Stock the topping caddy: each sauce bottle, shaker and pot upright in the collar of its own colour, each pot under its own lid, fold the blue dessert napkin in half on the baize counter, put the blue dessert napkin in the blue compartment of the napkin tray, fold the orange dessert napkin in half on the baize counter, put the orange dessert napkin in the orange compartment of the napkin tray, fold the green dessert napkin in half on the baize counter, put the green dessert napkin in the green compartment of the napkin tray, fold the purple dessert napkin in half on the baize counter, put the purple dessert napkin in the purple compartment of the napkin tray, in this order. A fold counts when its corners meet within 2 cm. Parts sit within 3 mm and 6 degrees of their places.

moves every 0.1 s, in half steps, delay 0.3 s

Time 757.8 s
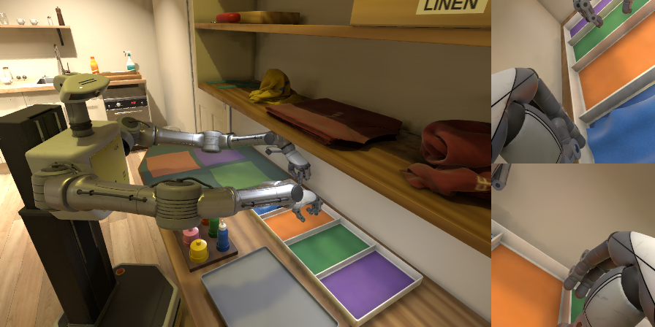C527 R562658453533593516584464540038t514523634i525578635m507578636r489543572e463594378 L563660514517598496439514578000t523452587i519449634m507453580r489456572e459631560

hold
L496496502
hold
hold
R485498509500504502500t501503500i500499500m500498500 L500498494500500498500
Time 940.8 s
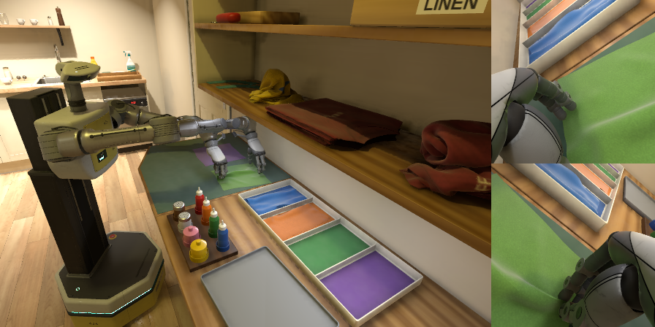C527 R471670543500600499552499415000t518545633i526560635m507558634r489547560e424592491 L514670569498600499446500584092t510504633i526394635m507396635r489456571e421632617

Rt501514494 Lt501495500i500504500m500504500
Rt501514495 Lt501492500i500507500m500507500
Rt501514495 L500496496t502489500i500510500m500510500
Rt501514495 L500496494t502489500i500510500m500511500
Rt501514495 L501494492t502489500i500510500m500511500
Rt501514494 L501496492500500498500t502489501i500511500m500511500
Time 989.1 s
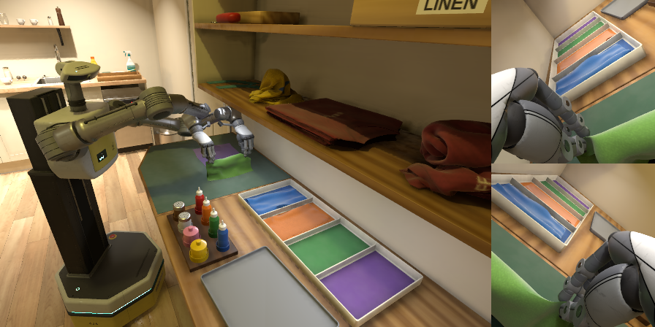C527 R458651544513598482555478420000t518545634i525560636m507558634r489547560e416569500 L502651568512597481442522578000t518453634i527440637m506449633r489453561e411640635

Rt501515494 Lt501485494
Rt501515494 Lt501485494
Rt501515494 Lt501485494
Rt501515494 Lt501485494
Rt501515494 Lt501485494
Rt501515494 Lt501485494
Rt501515494 Lt501485494
Rt501515494 Lt501485494
Rt501515494 Lt501485494
Rt501515494 Lt501485494
Rt501515494 Lt501485494
Rt501515494 Lt501485494
Rt501515494 Lt501485494
Rt501515494 Lt501485494
Rt501515494 Lt501485494
Rt501515494 Lt501485494
Rt501515494 Lt501485494
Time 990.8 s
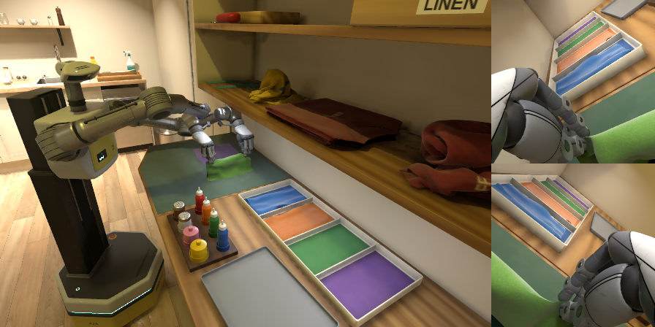C527 R458651544513598482555478420000t518545634i525560636m507558634r489547560e416569500 L502651568512597481442522578000t518453634i527440637m506449633r489453561e411640635

Rt501515494 Lt501485494
Rt501515494 Lt501485494
Rt501515494 Lt501485494
Rt501515494 Lt501485494
Rt501515494 Lt501485494
Rt501515494 Lt501485494
Rt501515494 Lt501485494
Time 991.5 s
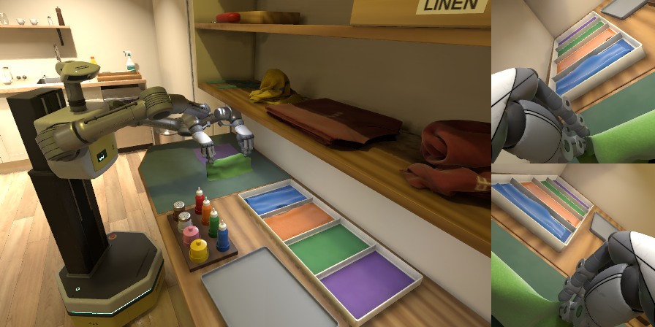C527 R458651544513598482555478420000t518545634i525560636m507558634r489547560e416569500 L502651568512597481442522578000t518453634i527440637m506449633r489453561e411640635

Rt501515494 Lt501485494
Rt501515494 Lt501485494
Rt501515494 Lt501485494
Rt501515494 Lt501485494
Rt501515494 Lt501485494
Rt501515494 Lt501485494
Rt501515494 Lt501485494
Rt501515494 Lt501485494
Rt501515494 Lt501485494
R498498500t501515494 Lt501485494
R496500502t501515494 L496500500t501485494
R492504506502500502500t501515494 L492504505502500502500t501485494
R491510513504500504500t501515494 L491508511504500502500t501485494
R489516517504500504500t501515494 L489512515506500502500t501485494
R487518519504500504500t501515494 L487516519506500504500t501485494
R485518519504500504500t501515494 L485518523504500504500t501485494
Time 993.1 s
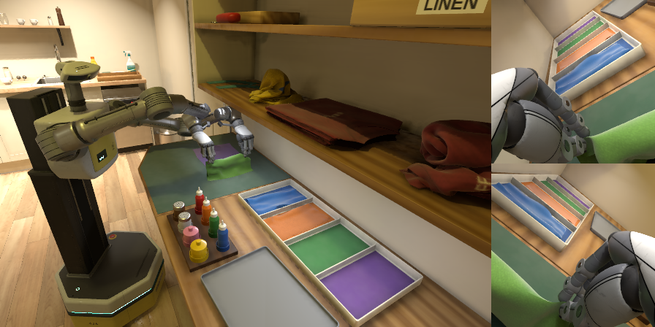C527 R457652546512598483556479420000t518545634i525560636m507558634r489547560e416571501 L501652569512598482442521578000t518453634i527440637m506449633r489453561e410641636

R485518521504500502500t501515494 L485518523504500504500t501485494
R485518523504500502500t501515494 L483518523504500504500t501485494
R483518523504500502500t501515494 L483518523t501485494
R483520523504500502500t501515494 L485518523504500502500t501485494
R485520521506500502500t501515494 L485518523504500504500t501485494
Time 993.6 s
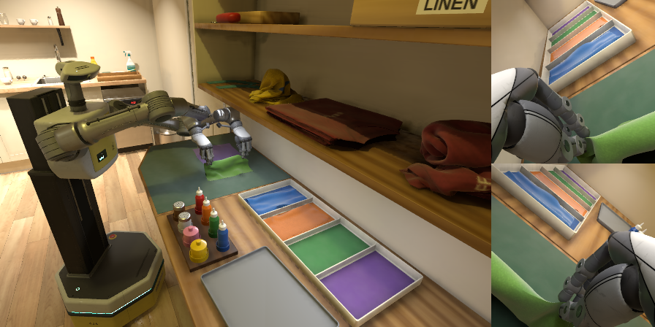C527 R454657552509599486556483419000t518545634i525560636m507558634r489547560e417575505 L498657575509599487441516579000t518453634i527440637m506449633r489453561e407642640

R485518521506500504500t501515494 L485516521504500504500t501485494
R485518521t501515494 L485518521504500504500t501485494
R485520521504498502500t501515494 L485520523504500504500t501485494
R487518517504500502500t501515494 L487520521504500504500t501485494
R489516513506500504500t501515494 L489516515504500502500t501485494
